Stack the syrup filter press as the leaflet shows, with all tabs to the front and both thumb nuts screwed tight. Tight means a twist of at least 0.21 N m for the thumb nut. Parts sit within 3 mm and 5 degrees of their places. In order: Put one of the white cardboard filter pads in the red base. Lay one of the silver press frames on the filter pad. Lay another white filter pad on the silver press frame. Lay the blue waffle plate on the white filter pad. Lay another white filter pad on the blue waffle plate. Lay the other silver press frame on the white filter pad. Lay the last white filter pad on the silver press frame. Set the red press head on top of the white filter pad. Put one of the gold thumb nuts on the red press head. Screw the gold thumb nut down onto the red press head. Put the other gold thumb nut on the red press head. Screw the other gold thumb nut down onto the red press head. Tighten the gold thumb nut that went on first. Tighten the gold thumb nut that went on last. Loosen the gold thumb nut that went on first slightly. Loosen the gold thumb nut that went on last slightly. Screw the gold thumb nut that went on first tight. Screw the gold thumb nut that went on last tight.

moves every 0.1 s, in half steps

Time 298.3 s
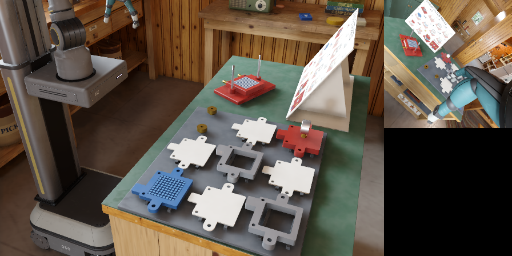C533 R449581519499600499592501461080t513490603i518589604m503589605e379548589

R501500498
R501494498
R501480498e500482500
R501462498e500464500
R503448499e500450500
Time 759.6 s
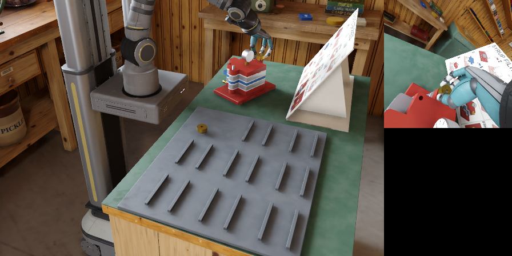C533 R561629571500600499591501542017t516524604i524551604m502557605e466559571

hold
hold
hold
hold
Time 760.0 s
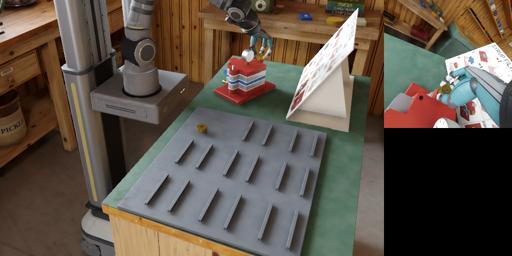C533 R561629571500600499591501542017t517524604i525550604m502557605e466559571

Ri492480490m502484493
hold
hold
hold
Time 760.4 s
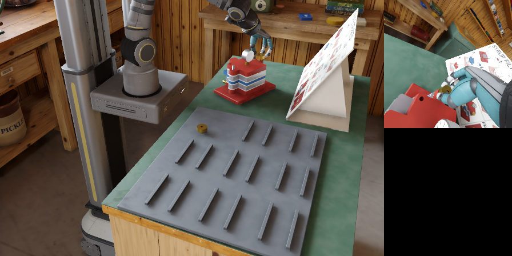C533 R560629572500600499591501542016t518525604i521552605m501556605e465559571

hold
Rt501533483m504484492
R502498495500504500500
R502498495500520500500
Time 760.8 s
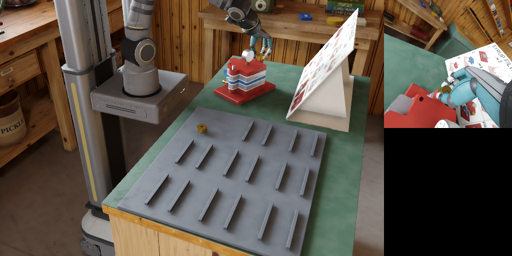C533 R561629572500600499591501542017t519525604i521552605m503557605e465559571

R503498493499538502500t499533483
R503498493499552502500
R503500493497556501500
R501500492498558499500
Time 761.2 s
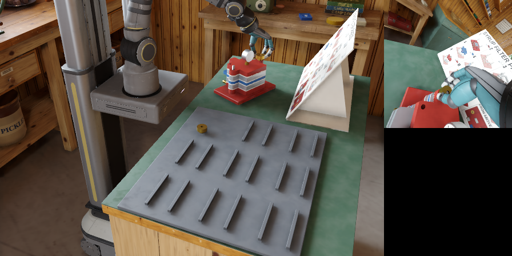C533 R561629572498600499598502517017t517525604i521552605m504558605e462558569

R501500492498558499500
R503500493500560500500
R504500491500556500500
R504500491500540500500
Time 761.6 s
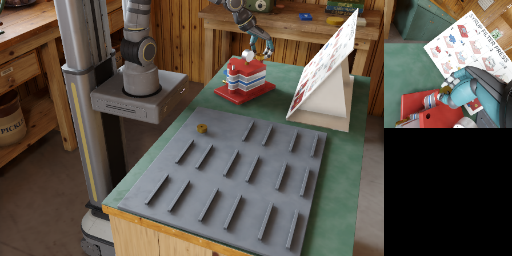C533 R562629572499600500598501480017t516525604i520551604m504558605e461558569

R502500490498522499500
hold
hold
Rt500533483i497480491m500481492
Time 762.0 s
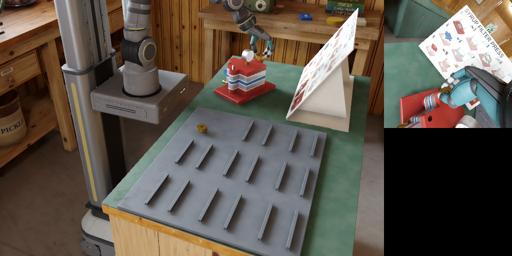C533 R562629572500600500597500474012t517527603i519548604m505556604e461558569

hold
hold
hold
hold
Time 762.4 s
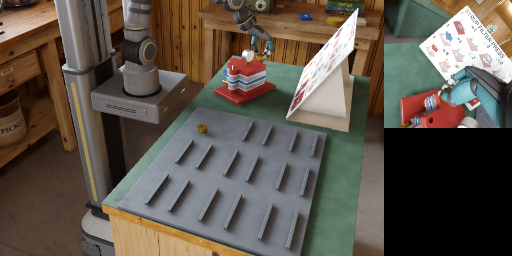C533 R562630572500600499597500475006t518531603i517546604m505553604e461558569

Rt500531482i499480489m499485495
hold
hold
Rt499531482i498481489m501484494
